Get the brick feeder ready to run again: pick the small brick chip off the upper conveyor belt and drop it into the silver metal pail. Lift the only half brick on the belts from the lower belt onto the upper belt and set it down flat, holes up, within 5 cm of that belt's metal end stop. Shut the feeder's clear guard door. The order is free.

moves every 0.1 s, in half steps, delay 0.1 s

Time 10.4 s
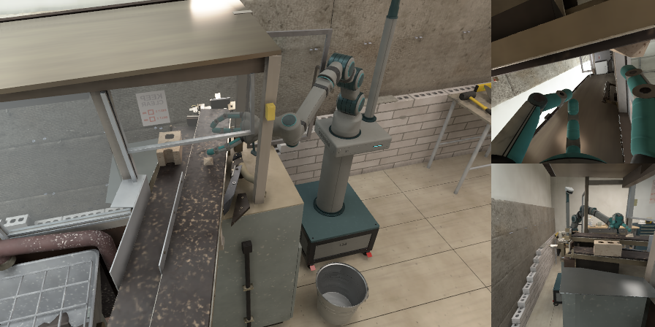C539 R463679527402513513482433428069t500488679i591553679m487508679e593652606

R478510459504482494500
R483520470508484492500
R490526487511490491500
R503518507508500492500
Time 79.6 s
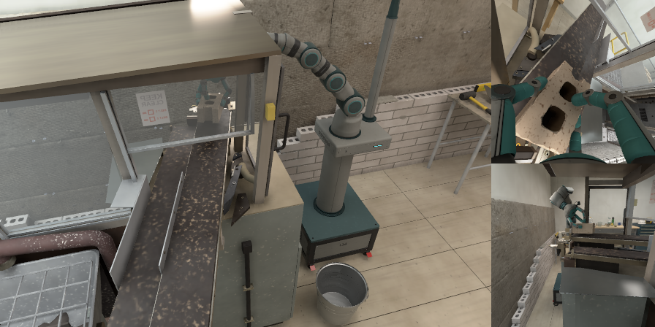C539 R451675580487558419403474497061t500436679i506504665m460531679e564653643

R502506510m526463483
R501508506
R502506504502500499500
hold
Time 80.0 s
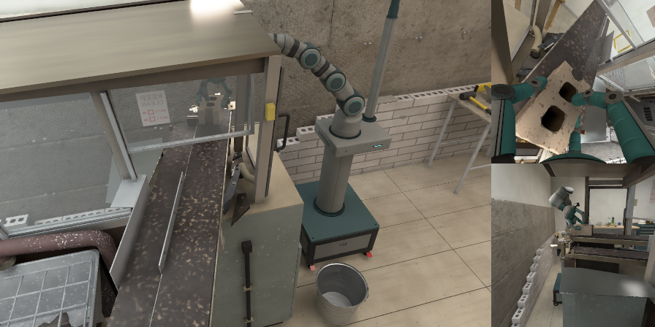C539 R451678582489559420403476496062t500436679i506504665m459530679e564653644

hold
R501500502
R501502502
R501504502
R501506502
Rt501532492m526463483
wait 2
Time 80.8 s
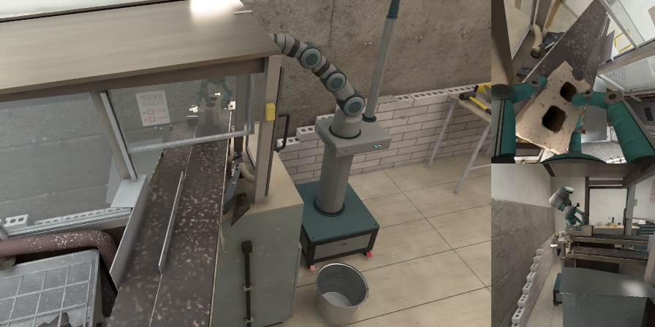C539 R451678582488559420403476496061t500436679i506504665m460531679e564653644

R500506500t500516497m515480493
R503504501t500499500m500499500
R503500501t500498500i502501500m498501500
R501492502t500496500i504502501m496501500
R500476504t500490500i519511507m488503500
R496458510498500501500t500484500i538522512m481505499
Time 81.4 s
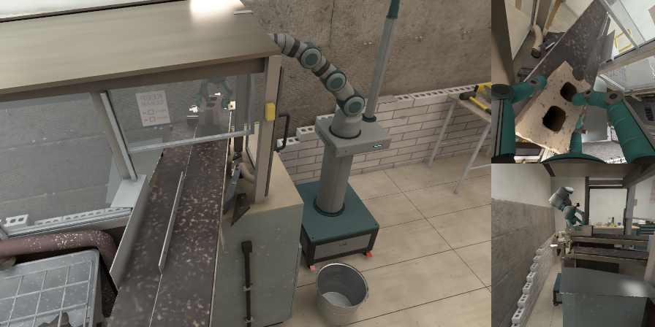C539 R451678582489560421403476496066t500434679i507504665m458533679e564653644

R492446527496504502500t500490500i542524512m484503499
R488444544497508503500t500499500i533519507m492500500
R488446559495510504500t500507500i519511502m498498500
R489458566495512504500t500510500i510505500
